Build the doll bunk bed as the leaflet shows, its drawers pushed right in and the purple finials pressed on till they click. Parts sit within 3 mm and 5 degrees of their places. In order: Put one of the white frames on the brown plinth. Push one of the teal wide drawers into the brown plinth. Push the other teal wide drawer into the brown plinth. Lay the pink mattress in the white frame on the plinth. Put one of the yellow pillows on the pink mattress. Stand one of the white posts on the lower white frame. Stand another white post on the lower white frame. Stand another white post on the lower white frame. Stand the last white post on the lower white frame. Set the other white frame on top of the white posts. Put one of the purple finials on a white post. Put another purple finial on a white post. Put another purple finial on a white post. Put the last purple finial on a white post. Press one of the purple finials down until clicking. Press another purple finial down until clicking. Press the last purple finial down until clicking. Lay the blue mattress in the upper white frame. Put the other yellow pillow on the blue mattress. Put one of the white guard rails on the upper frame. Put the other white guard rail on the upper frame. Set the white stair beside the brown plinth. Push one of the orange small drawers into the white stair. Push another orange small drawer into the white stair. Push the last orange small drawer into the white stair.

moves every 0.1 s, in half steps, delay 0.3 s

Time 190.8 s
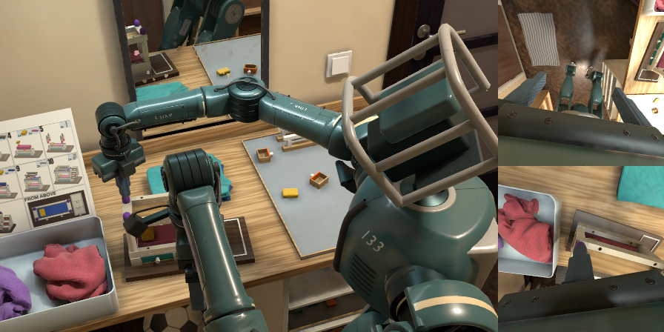C541 R426759516501600500576500565000e500702534 L479700406500600500496500600110e504677344

R500496500
R505480501
R529476502
R558482508
R585492516
R600498519e577492578
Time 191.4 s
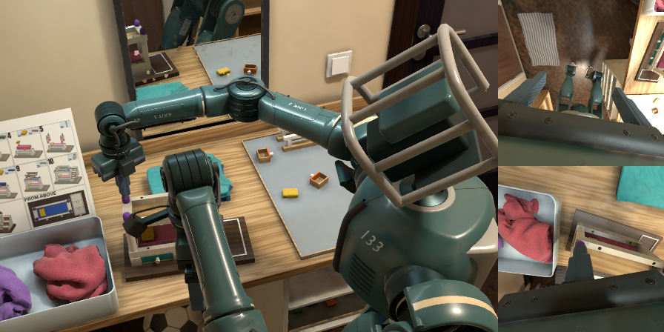C541 R427756516501600500576499565000e502701536 L479700406501600500495500600110e504678344

R609502518
R611502517
R609500518
R602500518
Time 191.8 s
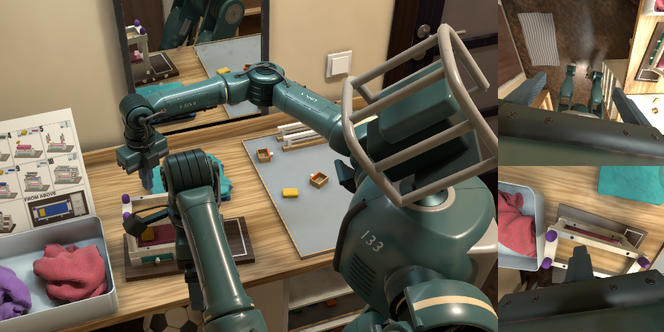C541 R446755520500600501576499565000e517700552 L479700406501600500496500600110e504677344

R584500514
R559502510
R531512505
R511520503
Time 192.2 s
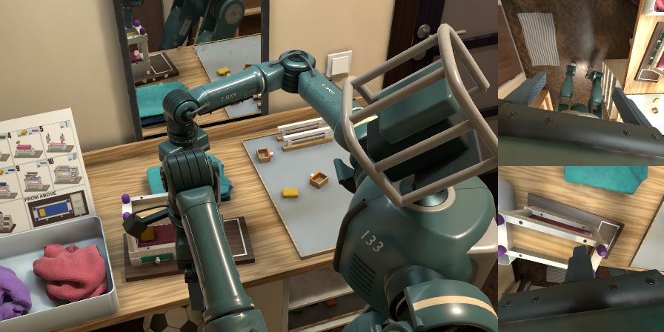C541 R466755523500600500576500565000e531701561 L479700406501600500496500600110e504677344

R503520501
R500516500
R500514500
R500514500
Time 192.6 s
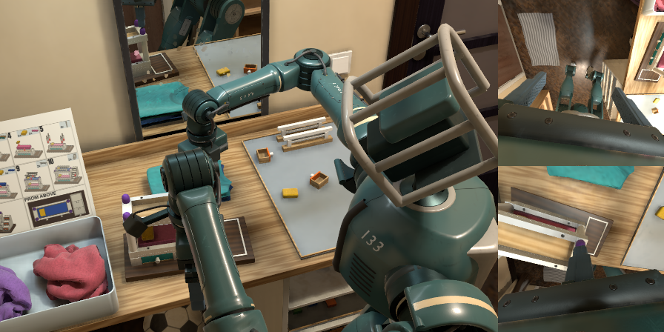C541 R474758524501600500576499565000e538703564 L479700406500600500495500600110e504677344

R500516500
hold
hold
hold
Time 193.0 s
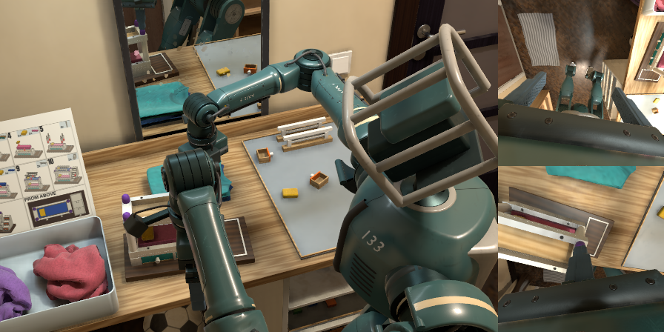C541 R474759524500600500576500565000e538703564 L479700406500600500496500600110e504677344

R501496502
R502480499
R501476481
R506484462
R509494447
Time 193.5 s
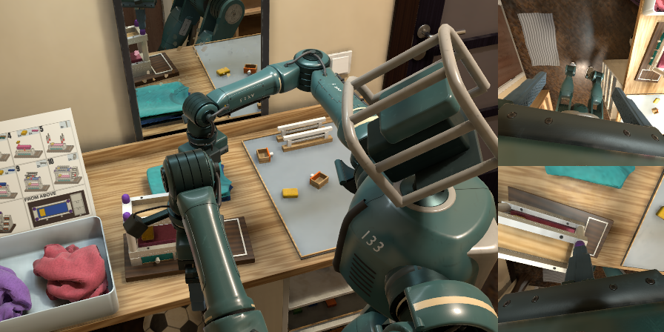C541 R474757524501600500576499565000e538703564 L479700406501600500495500600110e504678344

R510502441
R510504448e474490487
R507504464
R502510480
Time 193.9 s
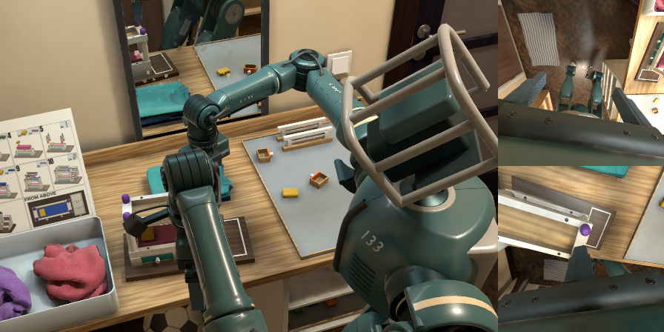C541 R475755514501600500576499565000e533702562 L479700406500600500495500600110e504677344

R501518495
R500518500500500500500
R498514501
R498514501
